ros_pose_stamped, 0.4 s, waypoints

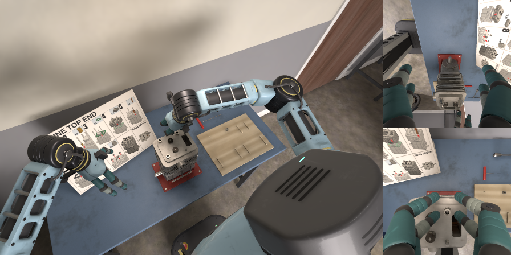R 487 2 291, 34 1 -94, 2 -100 0, 23, tips 19 -20 131, 19 20 131, -19 21 131, -19 -20 131. L 418 258 302, 0 -31 -95, 100 1 0, 112, tips 19 66 131, 19 -66 131, -19 -66 131, -19 66 131. Base. Camera 117 174 923, 45 -30 -84, -48 -88 6
right_pose: {position: {x: 0.4870, y: 0.0015, z: 0.2915}, orientation: {x: -0.985, y: -0.008, z: -0.175, w: 0.002}}
right_gripper: {position: 0.0233}
right_thumb: {thumb_x: 0.0186, thumb_y: -0.0199, thumb_z: 0.1308}
right_index: {index_x: 0.0186, index_y: 0.0196, index_z: 0.1312}
right_middle: {middle_x: -0.0186, middle_y: 0.0205, middle_z: 0.1312}
right_ring: {ring_x: -0.0186, ring_y: -0.0202, ring_z: 0.1308}
left_pose: {position: {x: 0.4177, y: 0.2579, z: 0.3021}, orientation: {x: 0.695, y: 0.702, z: -0.111, w: 0.110}}
left_gripper: {position: 0.1117}
left_thumb: {thumb_x: 0.0190, thumb_y: 0.0659, thumb_z: 0.1309}
left_index: {index_x: 0.0186, index_y: -0.0661, index_z: 0.1311}
left_middle: {middle_x: -0.0186, middle_y: -0.0664, middle_z: 0.1309}
left_ring: {ring_x: -0.0186, ring_y: 0.0665, ring_z: 0.1310}
base: {forward: 0.0000, left: 0.0000, turn_left: 0.000}

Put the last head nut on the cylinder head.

right_pose: {position: {x: 0.4860, y: 0.0022, z: 0.3046}, orientation: {x: -0.985, y: -0.008, z: -0.175, w: 0.002}}
right_gripper: {position: 0.0235}
right_index: {index_x: 0.0186, index_y: 0.0198, index_z: 0.1306}
right_middle: {middle_x: -0.0186, middle_y: 0.0210, middle_z: 0.1312}
right_ring: {ring_x: -0.0186, ring_y: -0.0207, ring_z: 0.1308}
left_pose: {position: {x: 0.4177, y: 0.2573, z: 0.3023}, orientation: {x: 0.699, y: 0.698, z: -0.111, w: 0.107}}
left_thumb: {thumb_x: 0.0189, thumb_y: 0.0657, thumb_z: 0.1313}
left_index: {index_x: 0.0186, index_y: -0.0655, index_z: 0.1311}
left_middle: {middle_x: -0.0186, middle_y: -0.0657, middle_z: 0.1311}
left_ring: {ring_x: -0.0186, ring_y: 0.0657, ring_z: 0.1310}
base: {forward: -0.0005, left: -0.0001, turn_left: -0.001}
